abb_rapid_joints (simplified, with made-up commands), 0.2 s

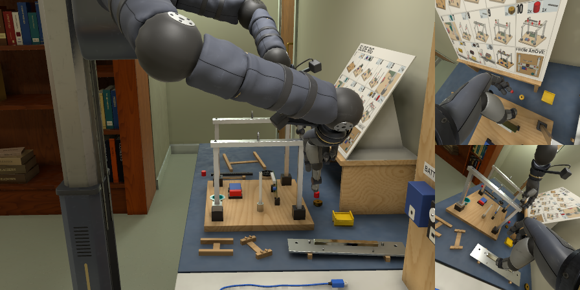R joints 43 61 -66 84 121 -59 -90, 459 -281 1023, 1 17 -99, 4 98 17, 41, tips 15 8 125, 15 86 126, 6 43 74, -10 40 66, -22 39 59. L joints 75 11 -109 93 46 -80 145, 509 -16 1028, 3 -31 -95, -70 -69 20, 41, tips 15 -19 125, 24 -75 125, 6 -75 125, -10 -40 66, -22 -39 59. Torso joints 936. Base. Camera 251 -1112 1362, 1 95 -30, 100 -2 -2
T_ROB_R: MoveAbsJ [42.5,61.4,-66.0,84.1,121.2,-58.9,-89.9], v10, fine, tool0;
T_ROB_R: g_MoveTo 41.3;
T_ROB_R: Set_thumb [15.2,8.2,124.6];
T_ROB_R: Set_index [14.9,85.5,125.6];
T_ROB_R: Set_middle [6.2,43.4,74.2];
T_ROB_R: Set_ring [-9.8,40.1,65.9];
T_ROB_R: Set_little [-21.5,38.9,59.5];
T_ROB_L: MoveAbsJ [75.2,11.0,-109.4,92.5,45.9,-79.7,145.4], v10, fine, tool0;
T_ROB_L: g_MoveTo 40.9;
T_ROB_L: Set_thumb [14.9,-19.1,124.5];
T_ROB_L: Set_index [24.0,-74.8,125.3];
T_ROB_L: Set_middle [6.2,-75.0,125.0];
T_ROB_L: Set_ring [-9.9,-39.9,65.9];
T_ROB_L: Set_little [-21.6,-39.5,59.3];
Set_torso [935.9];
Set_base [0.0,0.0,0.0];

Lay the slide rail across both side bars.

T_ROB_R: g_MoveTo 41.0;
T_ROB_R: Set_thumb [15.0,8.6,124.6];
T_ROB_R: Set_index [14.8,85.7,125.6];
T_ROB_R: Set_middle [6.2,43.5,74.3];
T_ROB_R: Set_ring [-9.9,40.1,66.3];
T_ROB_R: Set_little [-20.5,39.0,59.2];
T_ROB_L: MoveAbsJ [72.7,10.3,-110.3,90.0,43.6,-78.0,145.6], v150, fine, tool0;
T_ROB_L: g_MoveTo 41.8;
T_ROB_L: Set_thumb [15.0,-19.2,124.6];
T_ROB_L: Set_index [24.0,-74.5,125.2];
T_ROB_L: Set_middle [6.2,-74.3,124.9];
T_ROB_L: Set_ring [-9.9,-40.0,65.7];
T_ROB_L: Set_little [-21.4,-39.5,59.3];
Set_base [0.3,0.0,0.0];
